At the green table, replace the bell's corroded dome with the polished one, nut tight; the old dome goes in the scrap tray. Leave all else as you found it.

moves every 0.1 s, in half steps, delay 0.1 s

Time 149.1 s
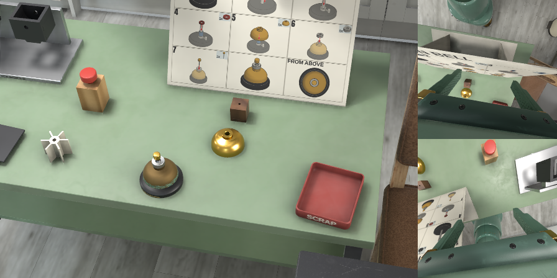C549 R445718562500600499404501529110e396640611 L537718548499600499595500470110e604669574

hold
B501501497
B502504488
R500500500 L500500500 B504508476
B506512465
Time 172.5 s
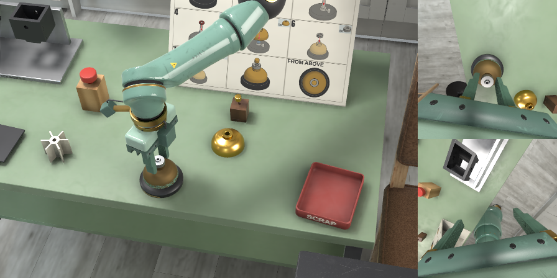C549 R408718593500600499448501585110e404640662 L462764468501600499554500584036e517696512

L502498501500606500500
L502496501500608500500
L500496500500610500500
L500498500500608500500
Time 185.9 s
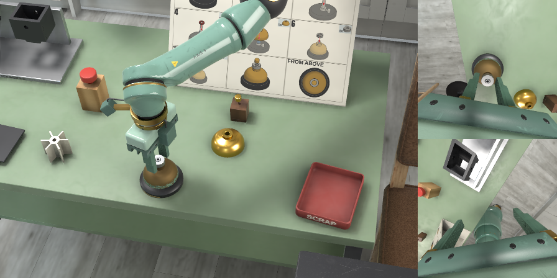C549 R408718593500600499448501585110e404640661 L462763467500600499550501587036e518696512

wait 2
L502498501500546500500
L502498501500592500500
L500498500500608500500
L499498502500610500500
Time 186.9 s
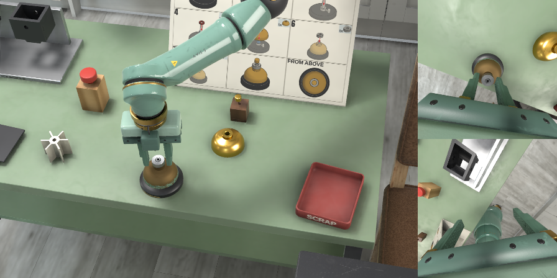C549 R408718593500600499448501585110e404640662 L462763467499600499599501487036e518695511

L502500501500610500500
L500498500500608500500
L500498500500608500500
L500498500500610500500
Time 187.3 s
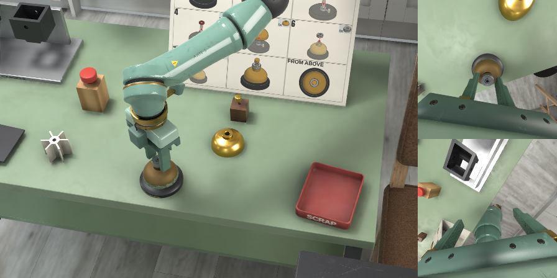C549 R408718593500600499448501585110e404640661 L462763467499600500557501418036e519695511

L500498500500608500500
L500498500498610499500
L502500501498610499500
L502500501500610500500
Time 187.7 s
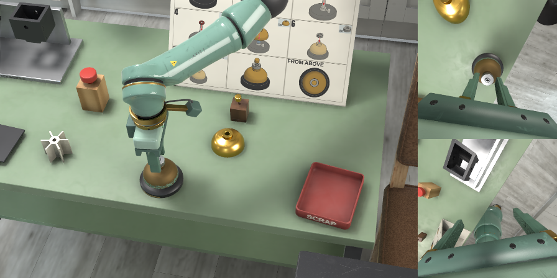C549 R408718593500600499448501585110e404640661 L462763467499600501478500403036e518694510

L503500499500608500500
L501498498500608500500
L500498500500608500500
L502500501500608500500
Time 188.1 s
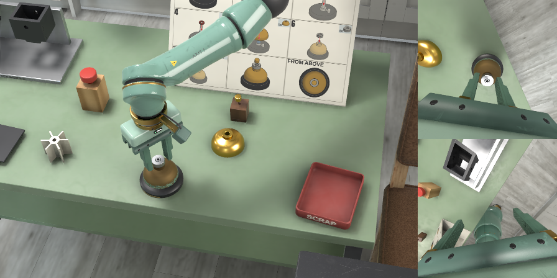C549 R408718593500600499448501585110e404640661 L462763467500600501413501451036e519694510

L502500501500610500500e507494493
L502498501500610500500
L502496501500608500500
L501498503502608501500
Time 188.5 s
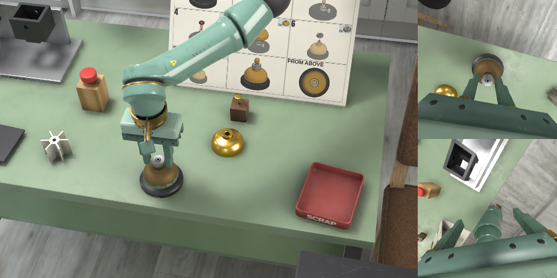C549 R408718593500600499448501585110e404640662 L462763467501600500405501532036e519693509

L501500503502610501500
L499498502500602500500
L500498500500562500500
L500498500500520500500
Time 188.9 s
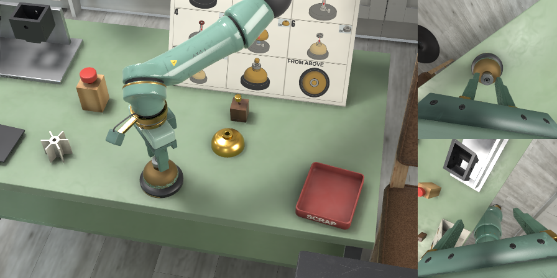C549 R408718593500600499448501585110e404640662 L462763467501600500458500591036e520693509

hold
L500500500500500500464
hold
L502498501
